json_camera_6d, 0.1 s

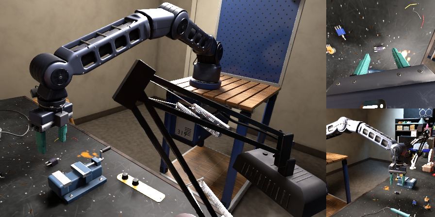R -332 103 674, -19 89 41, 38 -32 87, 64. Camera 438, 8 -93 -36
{"arm": {"position": [-0.332, 0.103, 0.674], "rotation": [-0.907, -0.319, 0.274, 0.375, -0.319, 0.870], "gripper": 0.064}}

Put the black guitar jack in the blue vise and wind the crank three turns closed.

{"arm": {"position": [-0.337, 0.116, 0.675], "rotation": [-0.881, -0.347, 0.323, 0.430, -0.300, 0.851], "gripper": 0.064}}
